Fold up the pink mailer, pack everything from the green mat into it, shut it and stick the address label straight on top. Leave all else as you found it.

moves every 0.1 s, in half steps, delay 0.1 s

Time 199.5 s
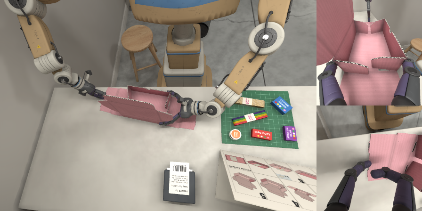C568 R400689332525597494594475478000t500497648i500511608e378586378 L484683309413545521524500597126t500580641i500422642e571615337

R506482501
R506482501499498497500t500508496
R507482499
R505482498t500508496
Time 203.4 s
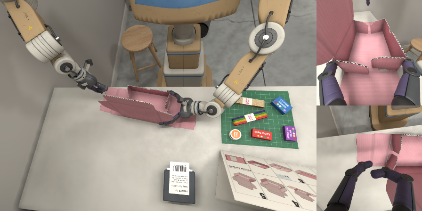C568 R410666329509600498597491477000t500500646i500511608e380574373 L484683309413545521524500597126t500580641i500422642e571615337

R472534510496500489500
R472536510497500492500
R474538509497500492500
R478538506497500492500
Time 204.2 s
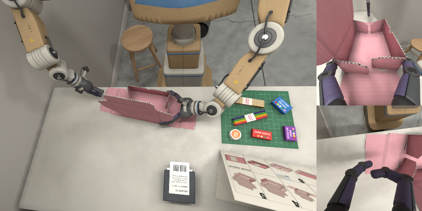C568 R400682331523597495595477478000t500500646i500511608e377582380 L484683309413545521524500597126t500580641i500422642e571615338

R493532506
R498526505498500499500
R500512504
hold
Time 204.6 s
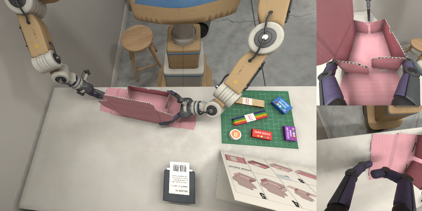C568 R399689332525597494594474478000t500500646i500511608e377586379 L484683309413545521524500597126t500580641i500422642e571615338

hold
hold
R503498499
R504500500
R506500501
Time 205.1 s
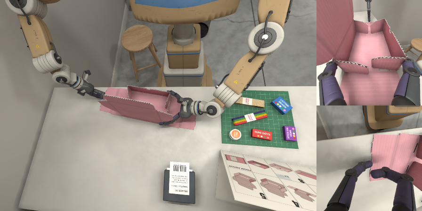C568 R398690332525596494594474478000t500500646i500511608e377586379 L484683309413545521524500597126t500580641i500422642e571615338

hold
R504500502
R505500502
R506500501
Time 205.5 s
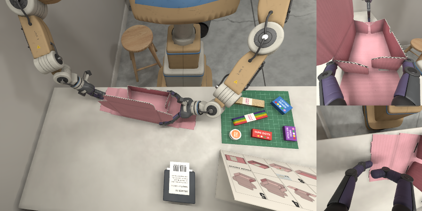C568 R399690332525597494594474478000t500501646i500511608e378587379 L484683309413545521524500597126t500580641i500422642e571615338

R506500501
R508500501
R509500500
R509500500
R509500500
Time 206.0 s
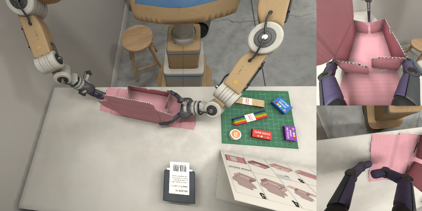C568 R399690332525597494594474478000t500499646i500511608e378587379 L484683309413545521524500597126t500580641i500422642e571615338

R511498500
hold
R511500500
R511500500t500504499
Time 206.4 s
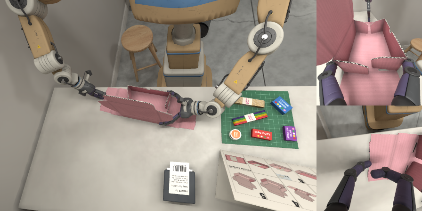C568 R400690332525597494594474478000t500498647i500511608e378587379 L484683309413545521524500597126t500580641i500422642e571615338

hold
Rt500505499
Rt500506498
hold
Rt500507497
R512500498
R512496498t500507497
R512492498t500508497
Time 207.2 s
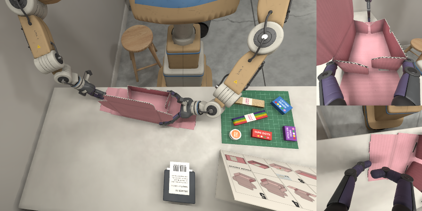C568 R400690332525597494594475478000t500498647i500511608e378587379 L484683309413545521524500597126t500580641i500422642e571615338

R511486500
R511482500499500497500t500510495
R509482500
R511482500t500511494
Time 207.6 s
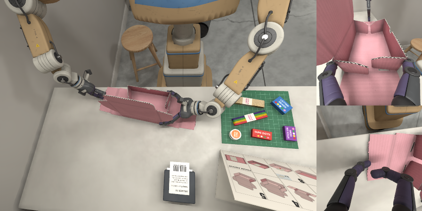C568 R400688332525597494594474478000t500496648i500511608e377586379 L484683309413545521524500597126t500580641i500422642e571615338

R512482498t500511494
R514482497t500512494
R514482497t500512494
R514484497t500512493 L501508507
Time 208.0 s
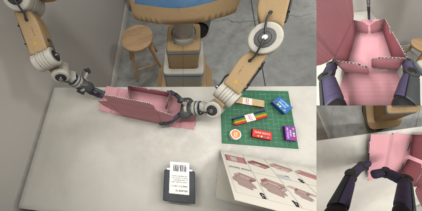C568 R401685332525597494594474478000t500498648i500511608e377584380 L484683309413545521524500597126t500580641i500422642e571615338

R514484497t500512493
R515484496t500512493
R515484496
R512486497
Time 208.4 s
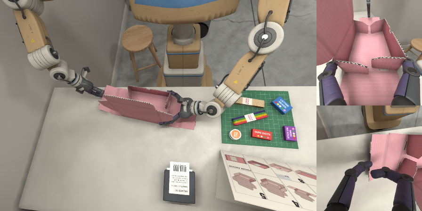C568 R401682332525597494594474477000t500500646i500511608e376583381 L484683309413545521524500597126t500580641i500422642e571615338

R512490497
hold
hold
Rt500505498
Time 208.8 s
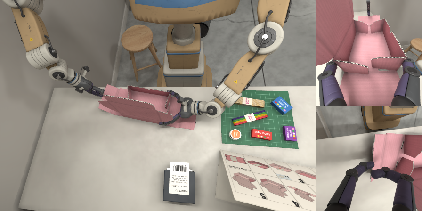C568 R402680331525597494594474478000t500505643i500511608e376583381 L484683309413545521524500597126t500580641i500422642e571615338

Rt500503499
R510498498
R512492497502498501500t500501500
R517484496501498503500t500500501
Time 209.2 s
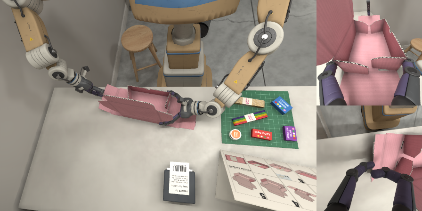C568 R402680331525597494594474478000t500505643i500511608e376582381 L484683309413545521524500597126t500580641i500422642e571615338

R519478495501500507500t500500501
R520474498502500512500t500500501
R520472500503500514500t500497501
R520472500503500514500t500496501
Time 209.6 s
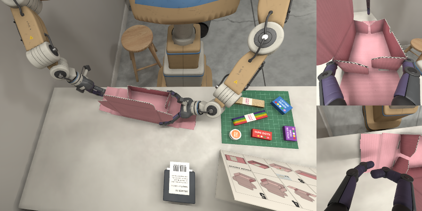C568 R405677330521598495595478478000t500504645i500511608e377581379 L484683309413545521524500597126t500580641i500422642e571615338

R518474499505500513500t500497501
R516474498504500515500
R516476498504500515500
R517478496504500515500
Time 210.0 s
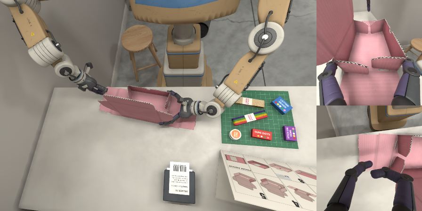C568 R408672330511599498597488477000t500500646i500511608e379578375 L484683309413545521524500597126t500580641i500422642e571615338

R519480497504500515500
R519480497503500514500
R519480497503500514500
R518482499504500515500
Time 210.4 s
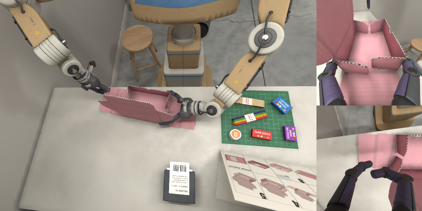C568 R411668329501600500597499477000t500500646i500511608e383576369 L484683309413545521524500597126t500580641i500422642e571615338

R519484497504500515500e535482461
R517484496503500512500
R514486497504500511500e531480468
R512488498503500508500 Le485506509
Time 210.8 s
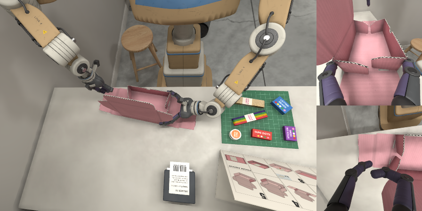C568 R414665328491600502597509477000t500500646i500511608e389573362 L484683309413545521524500597126t500580641i500422642e572615337

R507494499500500504500
hold
hold
hold
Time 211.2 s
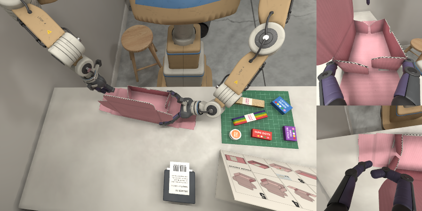C568 R415664328488599503597513477000t500500646i500511608e391571360 L484683309413545521524500597126t500580641i500422642e571615337

hold
hold
R501498503
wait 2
R493504506499500497500
R483510508497500492500
R477516507496500485500
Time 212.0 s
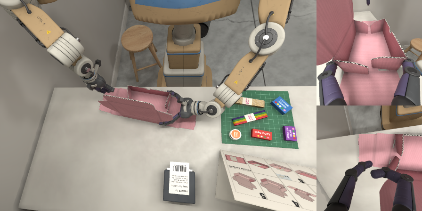C568 R414665328489599503597511477000t500500646i500511608e391571360 L484683309413545521524500597126t500580641i500422642e571615337

R471520507495500481500
R471522507495500476500
R470522509495500476500
R472522510493500477500
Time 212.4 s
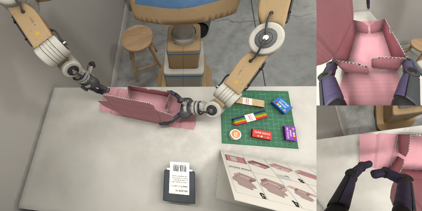C568 R409669329503600500597497477000t500500646i500511608e383575369 L484683309413545521524500597126t500580641i500422642e571615337

R472526510493500477500
R472528510494500478500
R474530509494500478500
R478530510494500478500
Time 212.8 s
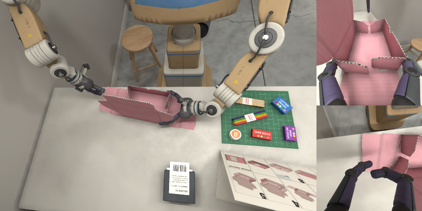C568 R403675331519598496595480478000t500500646i500511608e377579378 L484683309413545521524500597126t500580641i500422642e571615337

R481530509493500477500
R482530507493500477500
R482530505494500478500
R487530505494500478500
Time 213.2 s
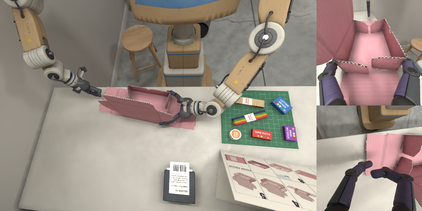C568 R399682332535593492591464479000t500500646i500511608e375583383 L484683309413545521524500597126t500580641i500422642e571615337

R490530502494500478500
R495528502495502482500
R501524503497502488500
R504514502496500494500
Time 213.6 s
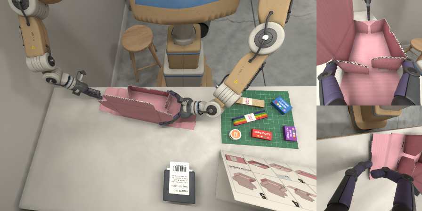C568 R397689332548587489585451480000t500500646i500511608e376589382 L484683309413545521524500597126t500580641i500422642e571615337

hold
hold
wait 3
R504496502
hold
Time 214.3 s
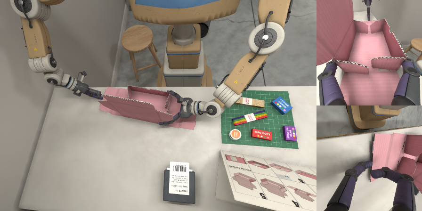C568 R398690332549586488584449481000t500500646i500511608e377591382 L484683309413545521524500597126t500580641i500422642e571615337

hold
hold
R504496500
R509496500
R513496499
